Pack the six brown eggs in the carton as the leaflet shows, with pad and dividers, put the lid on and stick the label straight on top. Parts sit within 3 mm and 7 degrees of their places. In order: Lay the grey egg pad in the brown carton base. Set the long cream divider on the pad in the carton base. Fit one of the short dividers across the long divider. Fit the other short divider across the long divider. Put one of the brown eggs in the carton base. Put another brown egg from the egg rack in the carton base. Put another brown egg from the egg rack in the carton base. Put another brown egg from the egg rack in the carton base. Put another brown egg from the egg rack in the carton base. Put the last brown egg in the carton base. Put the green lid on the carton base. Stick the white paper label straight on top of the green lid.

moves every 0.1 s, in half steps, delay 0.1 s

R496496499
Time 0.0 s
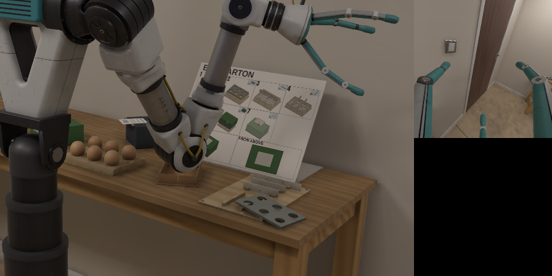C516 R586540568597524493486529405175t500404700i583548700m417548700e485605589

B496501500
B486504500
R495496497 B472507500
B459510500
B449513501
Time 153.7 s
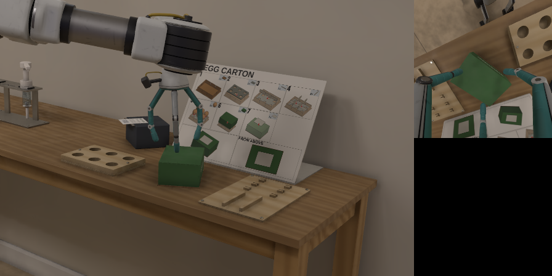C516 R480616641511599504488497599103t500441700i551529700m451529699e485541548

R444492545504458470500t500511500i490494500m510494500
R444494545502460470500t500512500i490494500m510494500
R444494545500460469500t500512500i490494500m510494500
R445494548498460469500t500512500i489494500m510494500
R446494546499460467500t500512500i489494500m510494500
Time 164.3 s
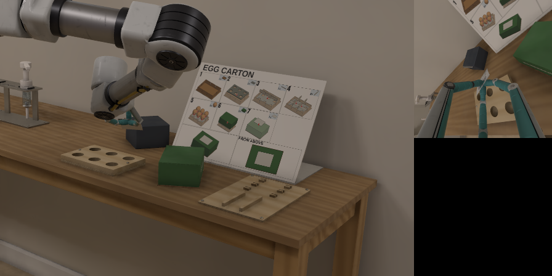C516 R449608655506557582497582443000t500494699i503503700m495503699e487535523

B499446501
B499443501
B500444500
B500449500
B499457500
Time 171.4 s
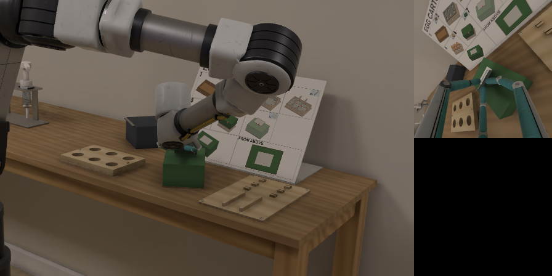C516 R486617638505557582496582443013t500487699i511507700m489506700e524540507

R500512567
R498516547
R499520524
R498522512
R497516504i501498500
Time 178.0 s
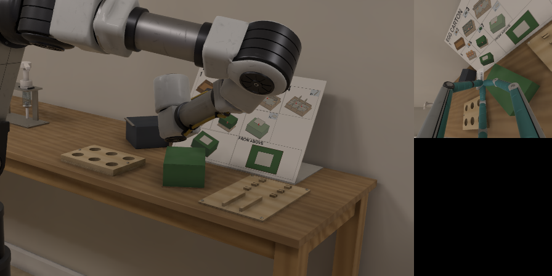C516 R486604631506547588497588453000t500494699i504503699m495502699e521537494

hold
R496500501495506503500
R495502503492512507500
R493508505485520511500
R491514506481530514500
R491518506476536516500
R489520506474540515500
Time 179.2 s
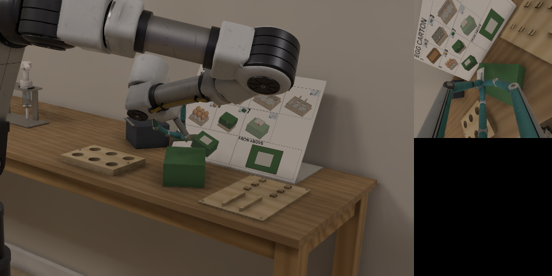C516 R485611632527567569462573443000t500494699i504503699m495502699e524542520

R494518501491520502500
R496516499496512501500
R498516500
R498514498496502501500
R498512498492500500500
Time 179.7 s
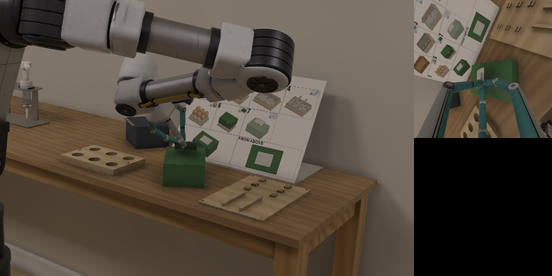C516 R485615632533571562454570445000t500494699i504503699m495502699e524543526

R496510497488500500500
R496508497488500500500
hold
hold
hold
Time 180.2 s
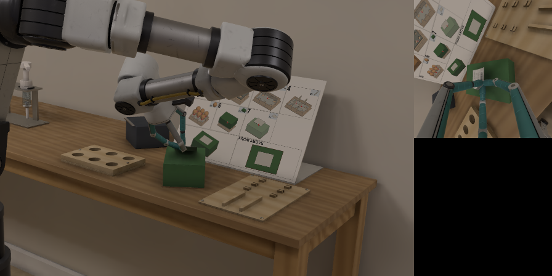C516 R485618632533575557454566441000t500494699i504503699m495502699e524543529

R496498499
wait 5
R498498498
hold
R499498496
R499498496498500500500
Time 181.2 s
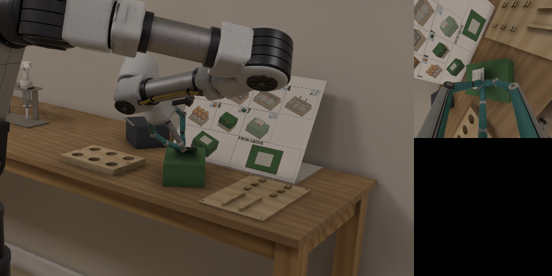C516 R485618631533575557454566440000t500494699i504503699m495502699e524543529

R498500498494500499500
R498502500488500500500
R496502501486500499500
R496504499486500499500
hold
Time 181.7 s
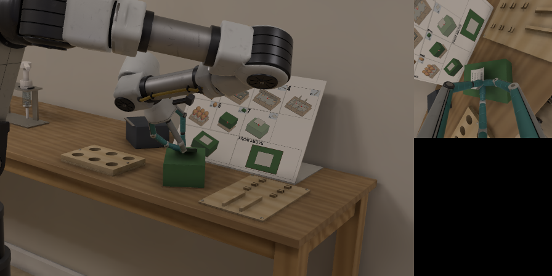C516 R485619631533578553454562437000t500494699i504503699m495502699e524542531

hold
hold
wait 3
R498498500
hold
R500498500
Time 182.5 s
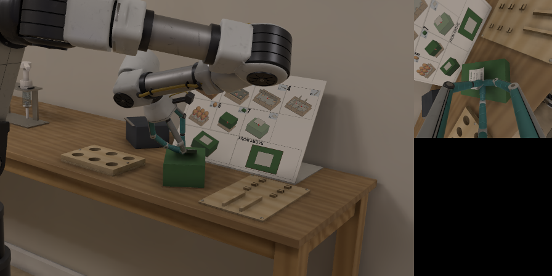C516 R485619631533580551454560435000t500494699i504503699m495502699e524541532

hold
hold
hold
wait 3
R496500499496500501500
R496502499490500500500
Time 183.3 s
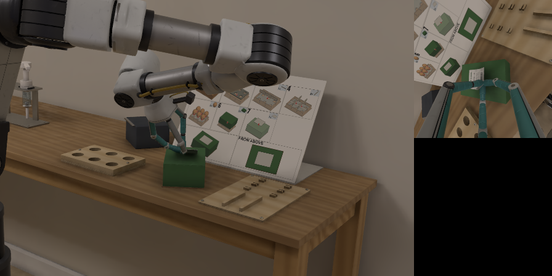C516 R486619631533580550454560435000t500494699i504503699m495502699e524541532

R496502501486500499500
R495504503482500498500
R495506503480502500500
R497504504480500500500
R497504504480500500500
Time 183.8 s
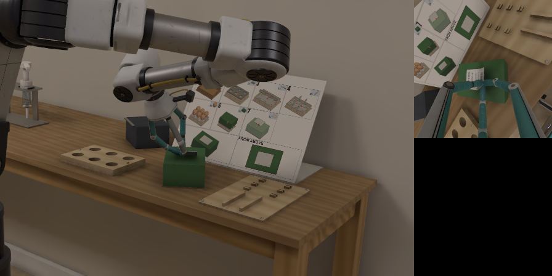C516 R485621630533584542454553429000t500494699i504503699m495502699e523539538

R496502501484500501500
R496502501488500500500
R496500499
hold
hold
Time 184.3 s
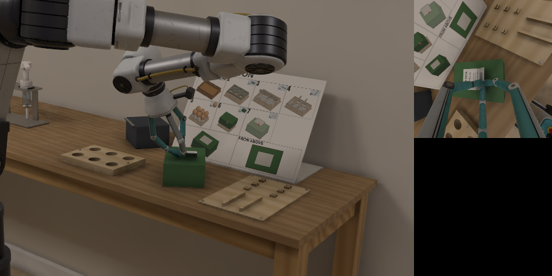C516 R485622630533588534454547424000t500494699i504503699m496501699e523537542

hold
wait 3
Rt500506498i491495496m509496496
Rt500501500i500500501m500500501
Rt500499500i501500500m499500500
Rt500498500i501500500m498501500
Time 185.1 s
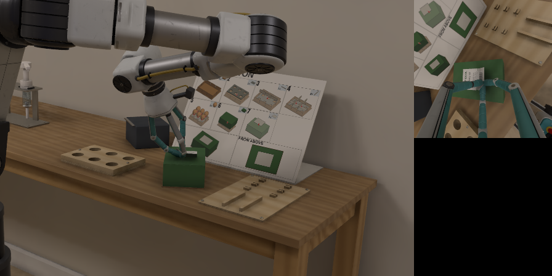C516 R485622630533588534454547424000t500493699i505504700m495502700e523537542

Rt500498500i501500499m498501500
Rt500497500i502501499m497501500
Rt500493500i506503499m492505500
Ri505503500m492505500
Rt500497500m492506500
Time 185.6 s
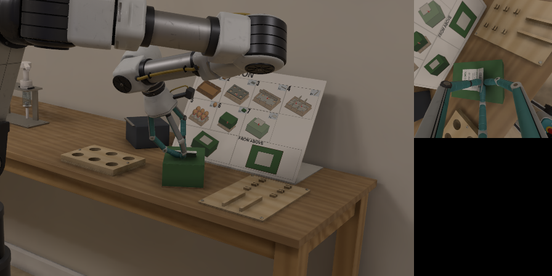C516 R485622630533588534454546424012t500486699i510506699m490505699e523537542

hold
Ri501500500
Rm497503501
R496498499
hold
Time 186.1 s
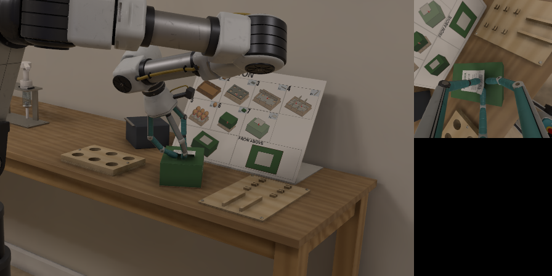C516 R485622630533588534454547424017t500486699i512507699m486508699e523537542

Rm499501501
hold
Rm500501501
R498498498
R499498496m500501501
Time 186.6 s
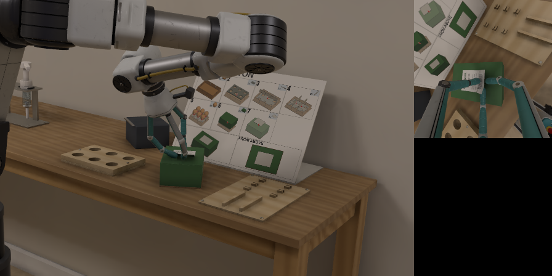C516 R485622630533588534454546424016t500486699i512507699m487508699e523537542

R499498494
R498498491m501501501
R498498491
Rm501501501
hold
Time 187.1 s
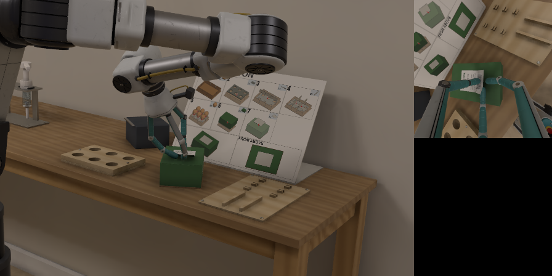C516 R485622629533588534454547424016t500486699i512507699m487507700e523537541

Rm501501500
hold
hold
Rm501501500
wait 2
R497498493
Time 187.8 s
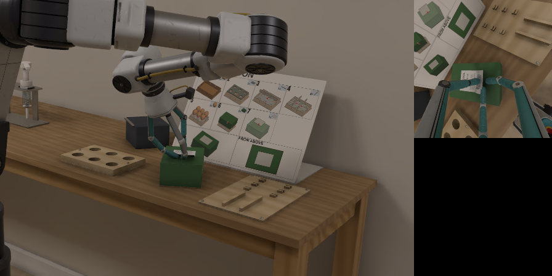C516 R485622629533588534454546424015t500486699i512507699m488507700e523537541

R497496487
R496496479
R497496477m500501499
R497496477m499500499
R497496477500498500500m499499500
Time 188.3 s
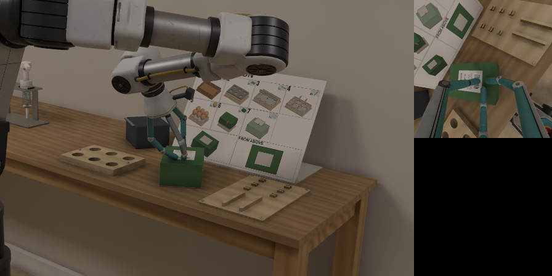C516 R485622626533588534454546424015t500486699i512507699m489508699e524538538

R498490479502490502500
R499484484503478505500
R500478488507466506500
R502476492509460506500
R501476494509462506500
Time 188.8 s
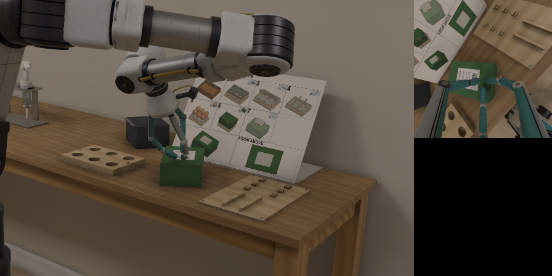C516 R485619623525588540464547419015t500486699i512507699m488507700e525536527

R501480496507470504500
R500484498505480503500
hold
hold
hold
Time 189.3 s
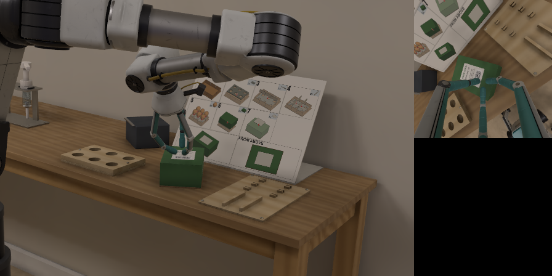C516 R485617623517587546475549417015t500486699i512507699m488507700e525535518

hold
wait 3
R498500510502496500500
R499502522504492499500e500496500
R503504544510484500500e500496502
R505504562514478501500
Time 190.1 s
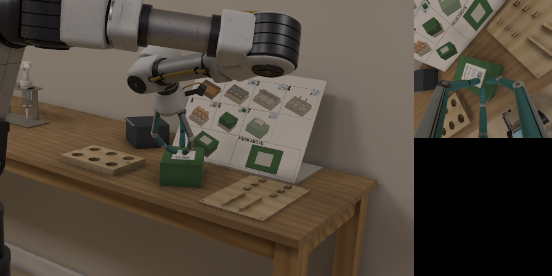C516 R485617626516586549478551417015t500486699i512507699m488507700e525534519

R507504573516472501500
R508504579518470500500
R506506577520472500500
R506508569519476498500
R505514552515482499500
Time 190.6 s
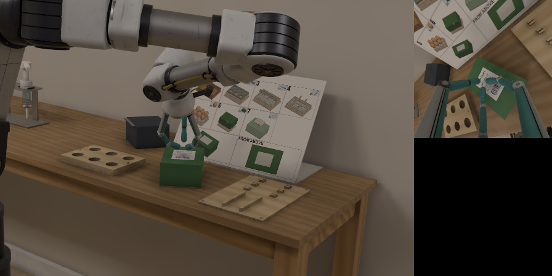C516 R487618642506580560492560421015t500486699i512507699m488507700e525535522

R503516535511486498500
R500520520
R498520510
R497514504
R498506500502500500500
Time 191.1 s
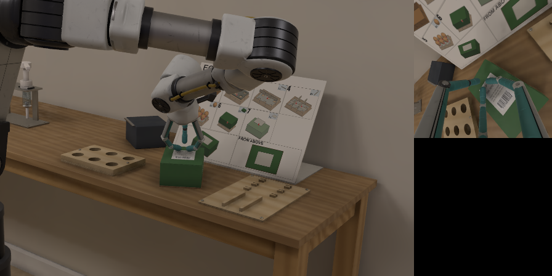C516 R487622647502577564497564423015t500486699i512507699m488507700e525537524

hold
Rm500501500
hold
Rm500502500
Ri500502501
R497500493m500503500
R497498483
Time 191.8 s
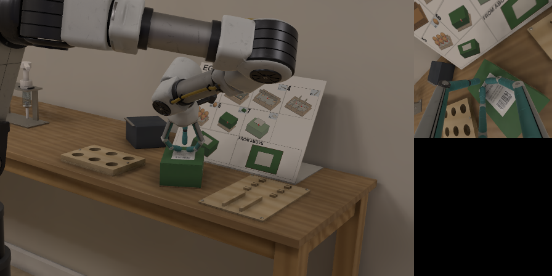C516 R487622646502577564497564423014t500486699i512506699m488506699e525538523

R496500471
R496498460i501503501m499503501
R495500454
R496500452
R496500452i501503500m499502501
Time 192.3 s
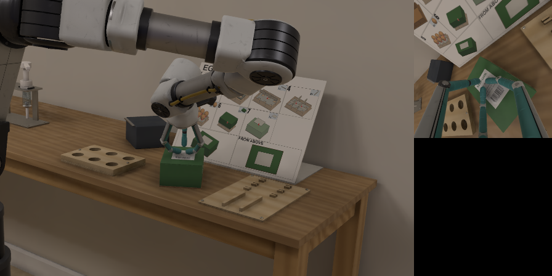C516 R487622640502576564497564424014t500486699i512506700m489507699e525538516

R496500452
R495500456i501504500m498503501
R496500460
hold
R497500485
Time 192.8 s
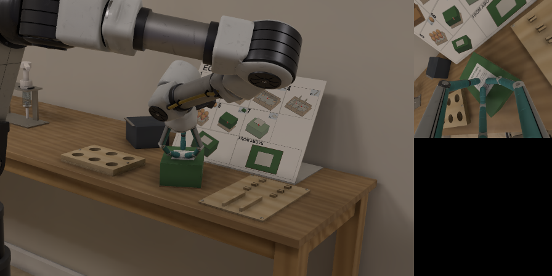C516 R486622632502576564497564424015t500486699i512507699m488506699e524538510

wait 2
Ri501503501
hold
R498498500t500497500i504505501m495506500
R498490500t500491500i510509501m489509500
R498480500t500489501i515511501m485512501
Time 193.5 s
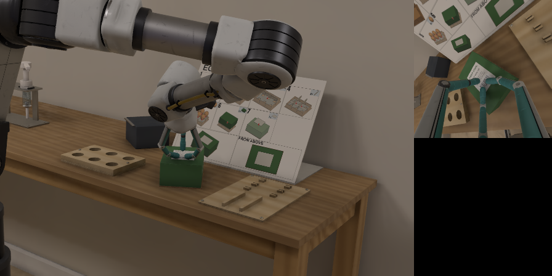C516 R486622631502577564497564424021t500482699i514508699m485509699e524538508

R498460502i515511501m485511501
R499440506t500496500i511508500m490507500
R497420514i502500500m498500500
R496408518i496495500m505495500
R497406522i494494500m506494500
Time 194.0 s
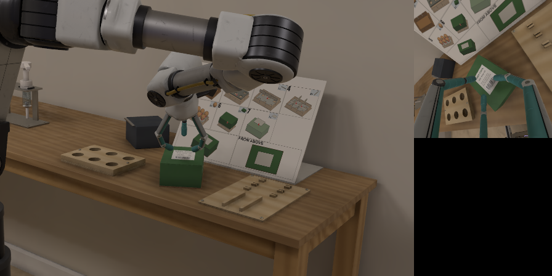C516 R487613632502577564497564424050t500474699i528518700m471518700e524535507

R497410522e502466502
R497430516e502470500
R496448511e502474502
R497470505e500486500
hold
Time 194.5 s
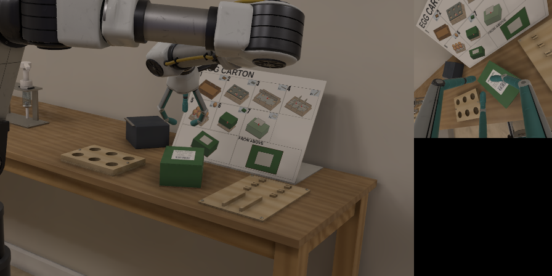C516 R487598636502577564497564423041t500474699i523513700m476513700e525529508

hold
hold
hold
hold
hold
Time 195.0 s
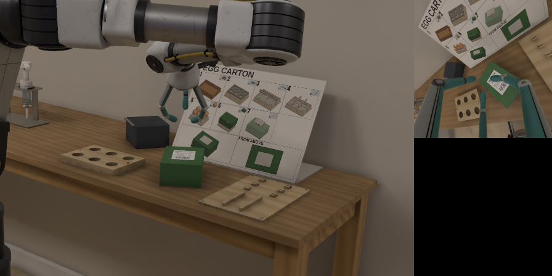C516 R487597636502577564497564423041t500474699i523513700m476513700e525528509

hold
hold
hold
hold
hold
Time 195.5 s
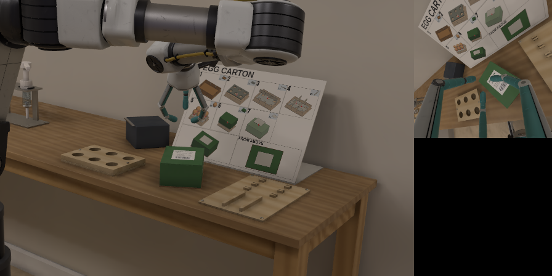C516 R487597636502577564497564423041t500474699i523513700m476513700e525528509

done
